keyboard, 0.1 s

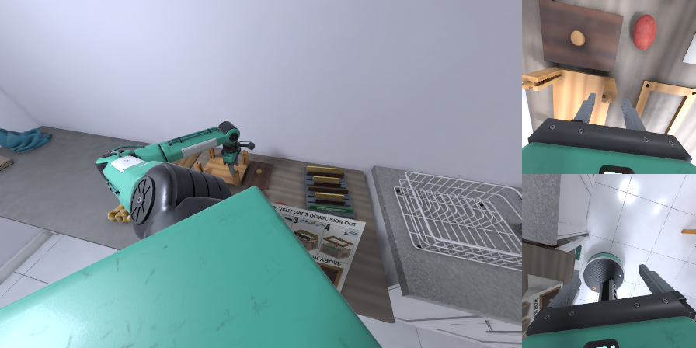R 495 458 -160, 0 100 0, 21 0 -98, 110. L -131 620 594, 0 100 0, -24 0 -97, 50. Base. Head 58 48. Camera 751, 0 75 67, 100 0 0

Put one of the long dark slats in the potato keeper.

L> d1 r3
